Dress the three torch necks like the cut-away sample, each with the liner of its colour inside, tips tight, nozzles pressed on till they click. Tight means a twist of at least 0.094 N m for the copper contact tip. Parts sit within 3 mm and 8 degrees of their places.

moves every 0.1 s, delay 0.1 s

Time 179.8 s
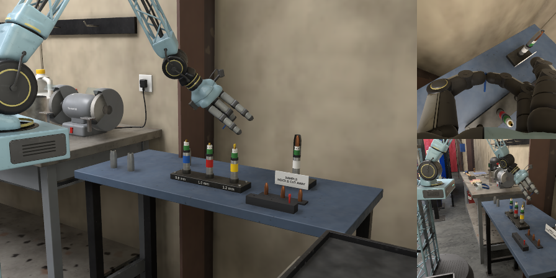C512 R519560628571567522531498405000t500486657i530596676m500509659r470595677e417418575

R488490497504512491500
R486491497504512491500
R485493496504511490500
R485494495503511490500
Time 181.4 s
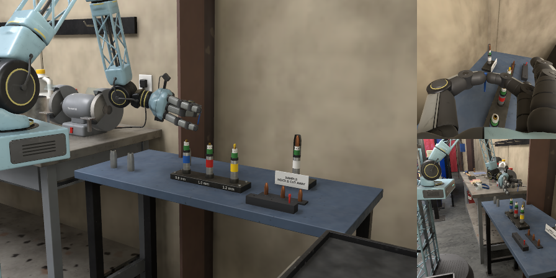C512 R490554618597514479478506403000t500486657i530596676m500509659r470595677e404434607

R477513493494504491500
R482517494494502495500
R490518496495501499500
R496517498496501500500
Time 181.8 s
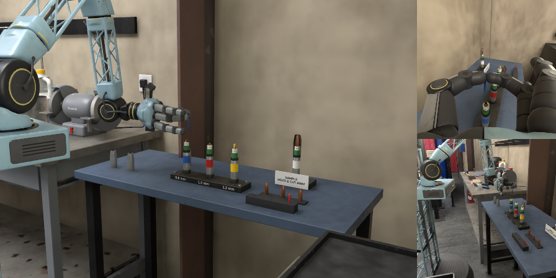C512 R482559616597505475475501403000t500486657i530596676m500509659r470595677e403443617

R500511499
hold
R500500500500500501500
hold
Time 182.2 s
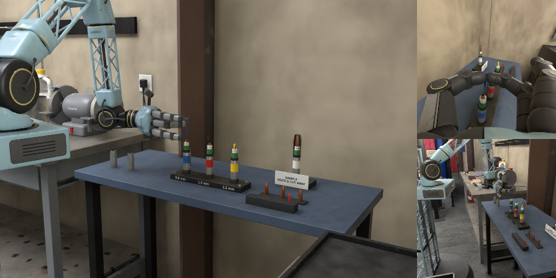C512 R482563616597504475475499403000t500486657i530596676m500509659r470595677e403446619

hold
R500502501
R500503502
R500504503
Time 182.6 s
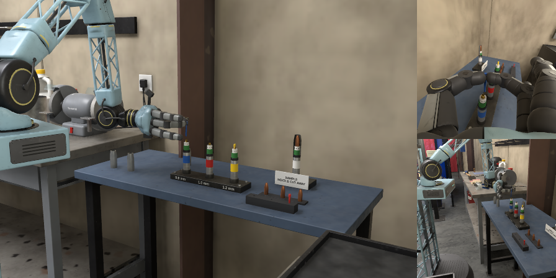C512 R482563616597505475475498403000t500486657i530596676m500509659r470595677e403446619

R500504502
R500504501
R500503500
hold
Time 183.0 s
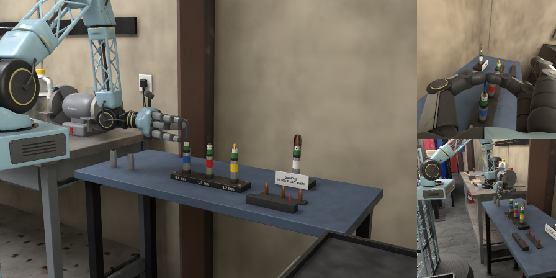C512 R482565617597505475475498403000t500486657i530596676m500509659r470595677e404448621

hold
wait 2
R501501499
hold
hold
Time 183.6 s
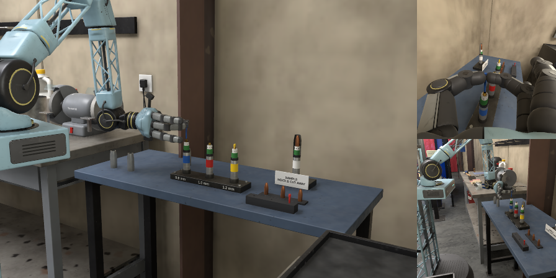C512 R482565617597505475475498403000t500486657i530596676m500509659r470595677e404448621

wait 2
R500501500
hold
R500502500
hold
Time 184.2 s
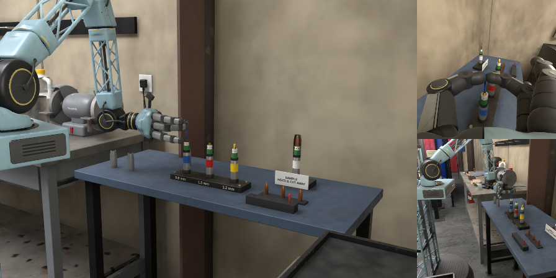C512 R482566617597505475475498403000t500486657i530596676m500509659r470595677e404448621

R500502500
hold
R500502499
hold
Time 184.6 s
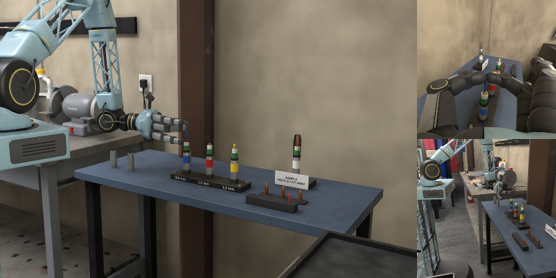C512 R482566617597505475475498403000t500486657i530596676m500509659r470595677e404449621

R500502500
R500502500
hold
hold
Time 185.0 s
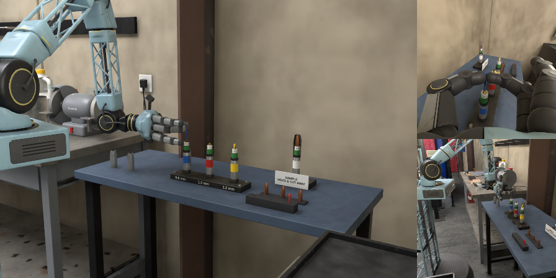C512 R482567617597505475475498403000t500486657i530596676m500509659r470595677e404450622

hold
R500501500
R500503500
R500505500
R500505500
R500505500
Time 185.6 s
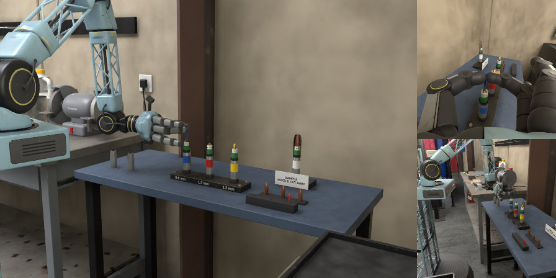C512 R482568617597505475475498403000t500486657i530596676m500509659r470595677e405451623

R500506500
R500506499
R500506499
R500505499
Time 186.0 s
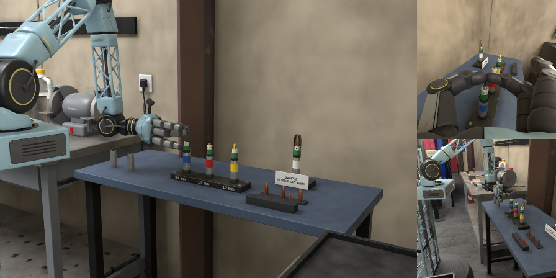C512 R482571617597505475475498403000t500486657i530596676m500509659r470595677e405453624

R500505500
R500505500
R500506500
R500506499t500502499m500497498
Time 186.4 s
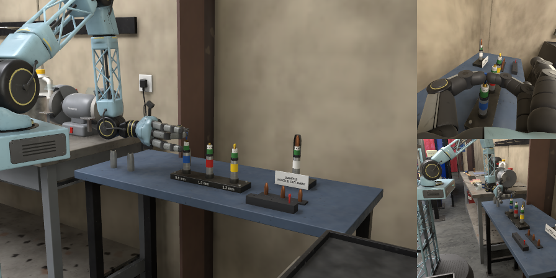C512 R482573617597505475475498403000t500486657i530596676m500509659r470595677e406455626

R500506499t500500499m500499500
R500504500t500499500m500501500
R500502500t500499500
Rt500499500m500502500
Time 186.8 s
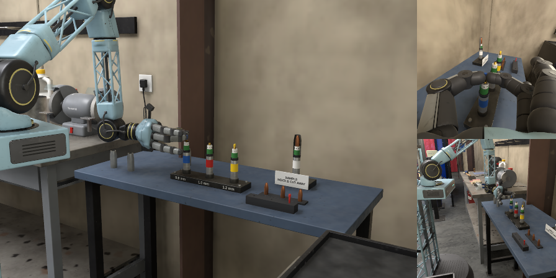C512 R482575617597505475475498403000t500486657i530596676m500509659r470595677e406457627

Rt500498500m500502500
Rt500495500i500502499m500506500r500502499
Rt500492500i500515492m500509500r500515491
Ri500517491m500509501r500517491
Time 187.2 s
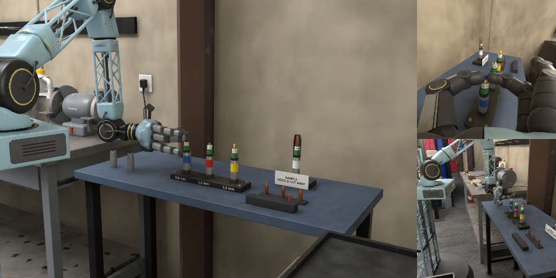C512 R482575617597505475475498403010t500481657i530600674m500515659r470599675e406457627

Ri500516490r500516490
Ri500514490r500515489
Ri500512491r500506495
R500498500t500499501i500508493r500507495
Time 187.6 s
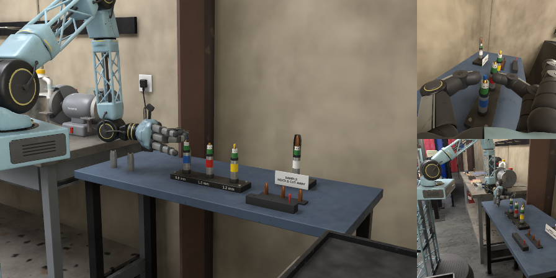C512 R482575617597505475475498403020t500477657i530619662m500520660r470615665e406457627

R500495500r500505496
R500491500i500504497r500505496
R500489499r500506495
R500488499i500503497
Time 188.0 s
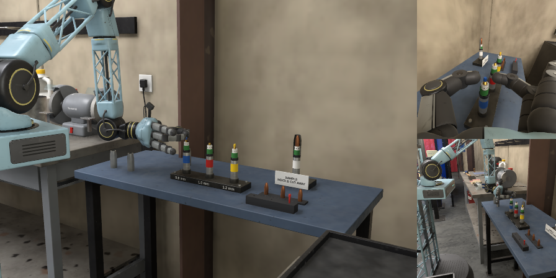C512 R482572617597505475475498403021t500476658i530624658m500521660r470622660e405454625

R500488500
R500490501
R500494500r500502498
hold
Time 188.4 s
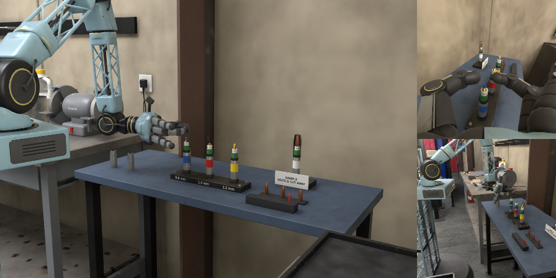C512 R482568617597505475475498403021t500476658i530624657m500521660r470623658e404450622

hold
hold
Rt500498503m500503503r500503497
Rt500483514m500518513
Rt500461521m500542520
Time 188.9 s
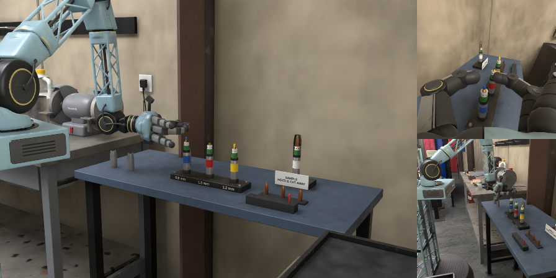C512 R482568616597505475475498403031t500472663i530624657m500526666r470623659e404450622

Rt500445515m500556514
Rt500448504m500548504
Rt500469498m500529497
Rt500483496
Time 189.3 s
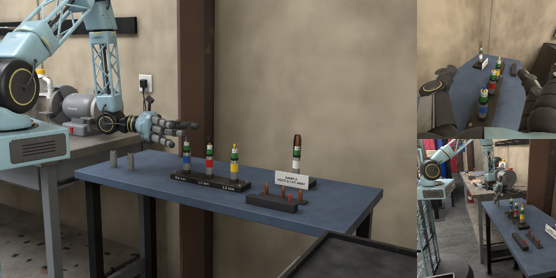C512 R482568616597505475475498403149t500414678i530624657m500586679r470622659e404450622

Rm500504499
hold
R501496499501500500500t500502499m500496500r500502498
R502489498502500499500t500506500m500492500
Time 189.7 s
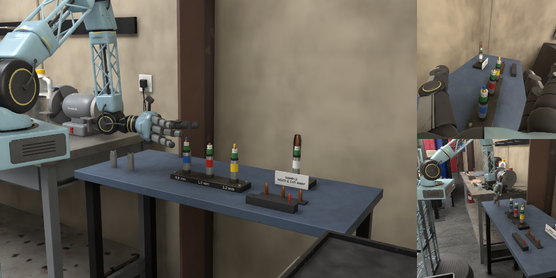C512 R482568616597505475475499403152t500409676i530624657m500589678r470622659e404450622

R505482495502501500500t500509500m500490500
R510479490501501503500t500510500m500490500
R516480483499500507500t500510500m500490500
R523481476497498512500t500508499m500490499
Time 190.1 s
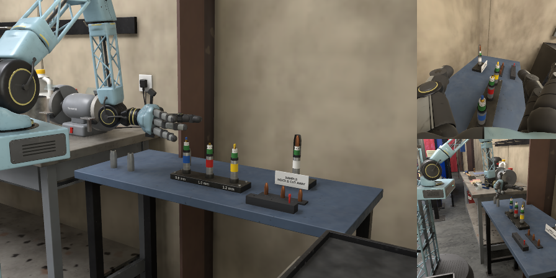C512 R486560613596509474474499403131t500421677i530624657m500575679r470621660e405441614

R529484471494496517500t500506499m500490499e502457451
R533486466492494521500t500506500m500490500e501455443
R535490462489490523500t500507500m500490500e503456437
R538493460487486525500t500508500m500489500
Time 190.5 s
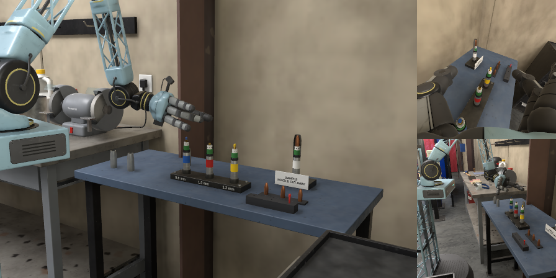C512 R498555600593531480484482403111t500428676i530625657m500562678r470621660e407424593

R539495459485483525500t500509500m500489500
R537496461484480524500t500509499m500489500
R535497463484477522500t500509499m500489500
R535497464483474520500t500509500m500488500
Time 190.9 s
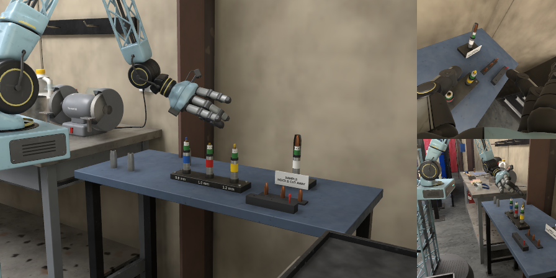C512 R513555585583556493519461410087t500438676i530625657m500549678r470621660e409413569

R533497466484474516500t500509500m500488500
R527498471486477513500t500509500m500488500
R523499476488479510500t500509500m500489500
R520499480489481509500t500510500m500489500
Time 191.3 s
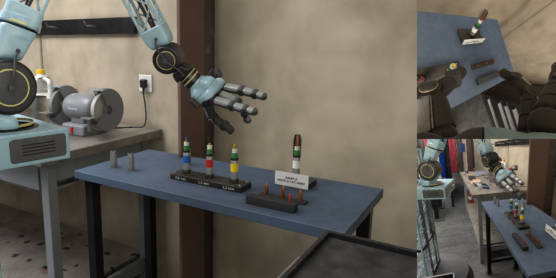C512 R524554573571570505554450432063t500448676i530625657m500534678r470621660e412410556

R517499482490484507500t500511500m500489500
R514499486492486506500t500512500m500489500
R512499488493487505500t500512500m500495500
R513499487494488504500t500512500m500496500
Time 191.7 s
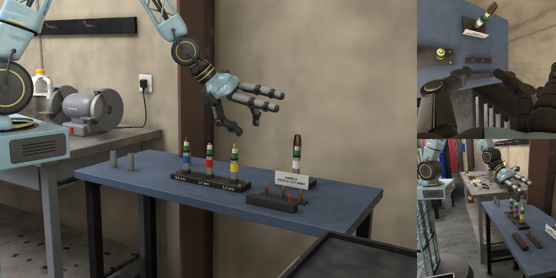C512 R530554567563577509571448452038t500461676i530625657m500522678r470621660e416410548

R513499488494487504500t500512500
R512500488493487504500t500512500
R513500488493487504500t500501499i500499501m500496499
R512501489494488504500t500503499i500495504m500492498r500500499
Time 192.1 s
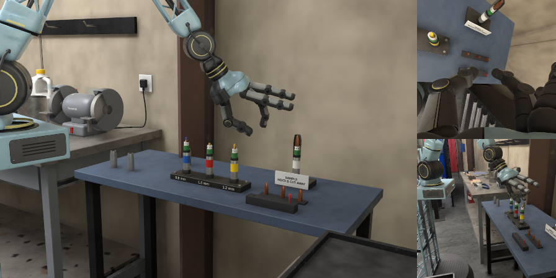C512 R535554562557581512580448471024t500473676i530624657m500520678r470621660e422411539

R512500488494488504500t500502500i500501500m500501500r500503497e512505477
R512500488494487504500t500504501m500503501e512505481
R512501489493487504500e512506484
R516504485491483506500t500501500i500501500m500499500e518509481
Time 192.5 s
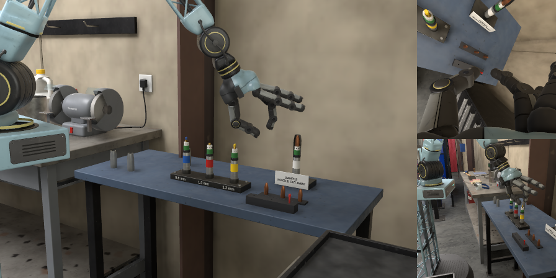C512 R539555557550586513587451491021t500475676i530624657m500520678r470620661e426413531

R521507479489477508500t500502500m500501500r500505496e526514477
R524511476488474509500e532518475
R524515477488475509500i500500499
R521519480489476509500i500502498
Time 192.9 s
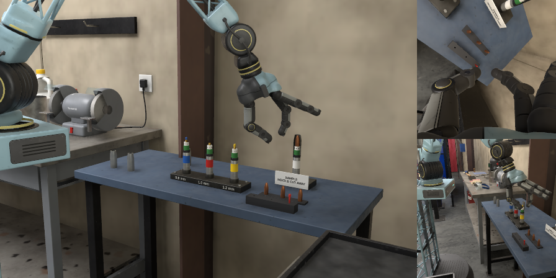C512 R549560547533594512588465532020t500477676i530622660m500521678r470624657e438420522

R519523483490477510500i500504497
R517528485491478510500
R514531488491480510500i500502498
R510535491493485509500
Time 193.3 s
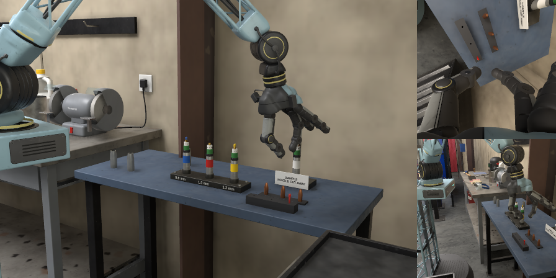C512 R554570542518598508579481558020t500477676i530625657m500521678r470625657e453431518

R508538494496490507500
R505539496498495506500
R503538498499498505500
R501532500499500503500
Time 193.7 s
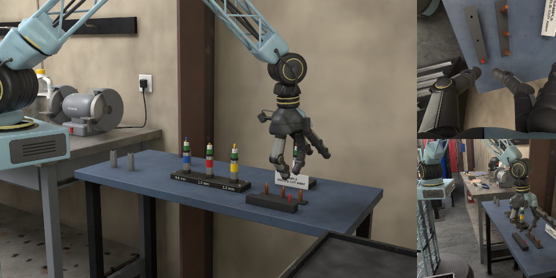C512 R557585540507600505574491566020t500477676i530625657m500521678r470625657e464443517

R500524500499500502500
R500512499
R500505500
R500500500
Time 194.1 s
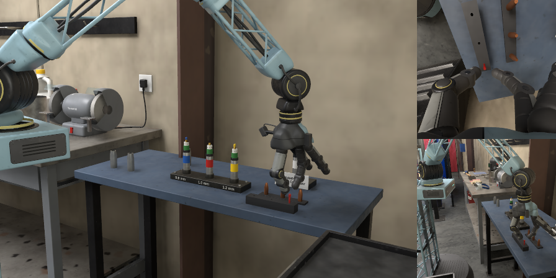C512 R557592540505600505574493566020t500477676i530625657m500521678r470625657e468447518

hold
hold
hold
R500505499
R499511499500501500500t500502500m500499500
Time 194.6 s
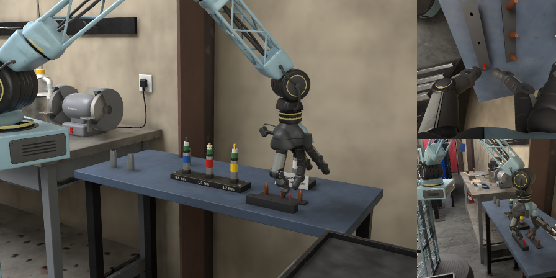C512 R557593540506600505575493566020t500477676i530625657m500521678r470625657e468447518

R499514499t500501500
R499512500t500504499i500496503m500494498r500498502
R500509500t500503500i500499500m500497500r500500499
R500506500t500505500i500501499m500496500
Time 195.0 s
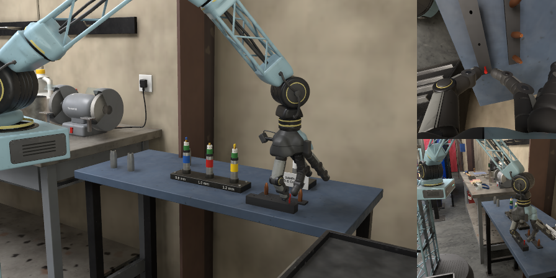C512 R556597540506600505575493566014t500480676i530622659m500517677r470624658e470450518

Rt500504500m500497501r500501499
Rt500505500m500496500
Rt500505500m500496500
Rt500504500m500495500
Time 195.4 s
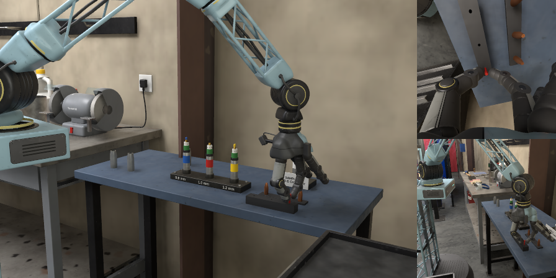C512 R557598540506600505575493566005t500485676i530625657m500513678r470622659e470450518

Rt500501500m500499500
Rt500502499i500498502m500495498r500501499
Rt500505498i500493506m500491496r500497502
R500497500t500507497i500493506m500489495r500493506
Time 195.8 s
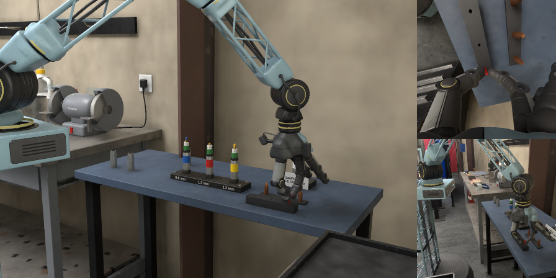C512 R557598540506600505575493566003t500485676i530622659m500512678r470621661e470450518

R500490500i500492506r500492506
R500484500t500508497i500492506m500489496r500494505
R500480500i500492506r500495504
R499479501i500492505r500493504
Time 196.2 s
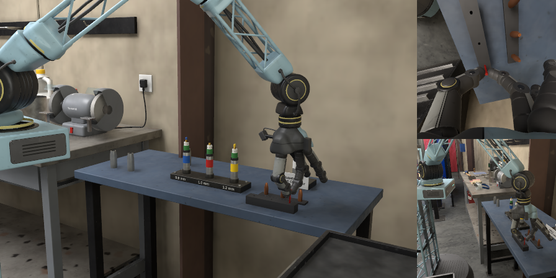C512 R557592540506600505575493566002t500486676i530612667m500512678r470612668e468447518

R497478504i500492505r500497502
R492476510i500492505r500499500
R486476517i500492505e484482504
R479476525i500492504
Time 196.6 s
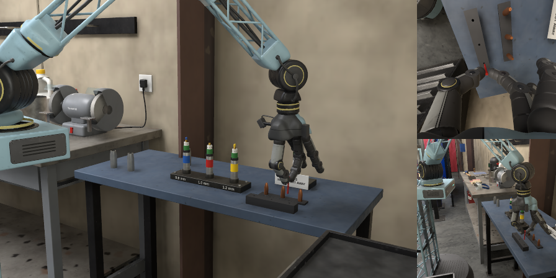C512 R554583543506600505575492566002t500486676i530603673m500512678r470603673e463441519

R473477531500501500500
R469477537
R466479540500501501500i500497501
R466481540500501501500
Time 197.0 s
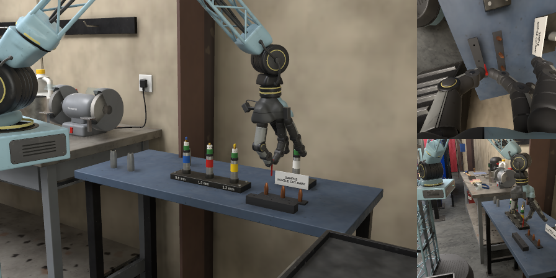C512 R542574557507600505576492565002t500486676i530596675m500512678r470602674e453431526

R466483540
R466483541500502500500
R465483541
R465483541
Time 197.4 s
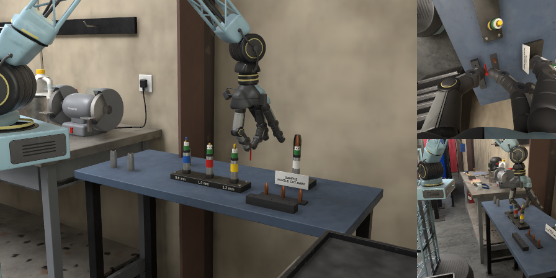C512 R526566575507600504577492563002t500486676i530595676m500512678r470602674e443423535

R465483540500501501500
R465484541
R465485541500501501500
R468487539e482490511
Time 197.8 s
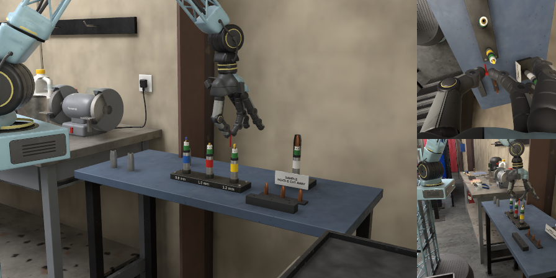C512 R514561590507600504578492562002t500486676i530595676m500512678r470602674e433418542

R471489535501501501500
R476493529
R481497523
R486502515
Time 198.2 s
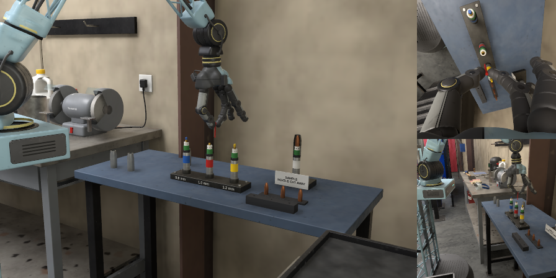C512 R504558602507600505579492561002t500486676i530595676m500512678r470602674e428415546

R493507507
R498508503
hold
hold
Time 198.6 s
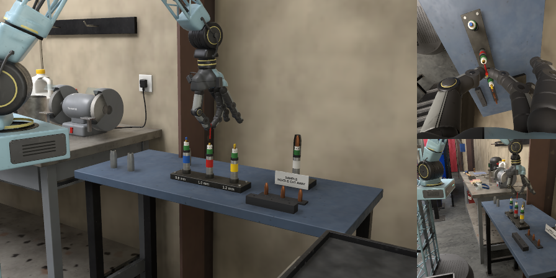C512 R502560604506600505579492561002t500486676i530595676m500512678r470602674e429416547

hold
hold
R500502499
R499503498
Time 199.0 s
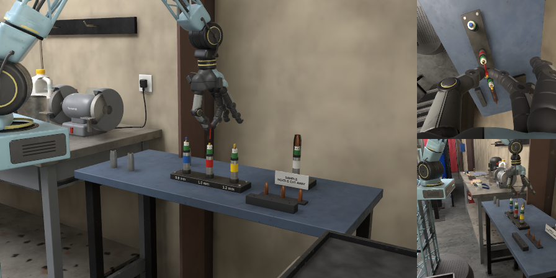C512 R502561604506600505579492561002t500486676i530595676m500512678r470602674e429416547

R499505498
R499504499
R499504500
R500503500
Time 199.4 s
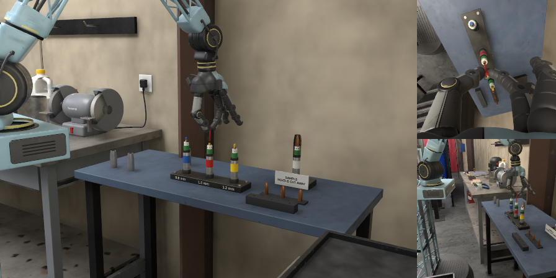C512 R501562603506600505579492561002t500486676i530595676m500512678r470602674e430416547

hold
hold
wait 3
R500501500
hold
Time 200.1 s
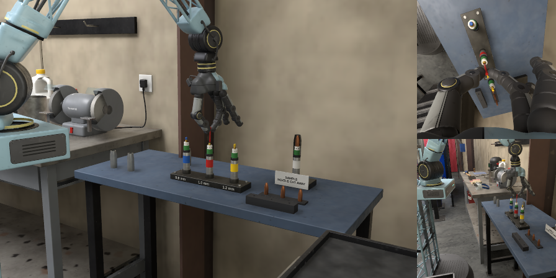C512 R502563603506600505579492561002t500486676i530595676m500512678r470602674e430417547

R499502500
hold
R500501500
R500501500
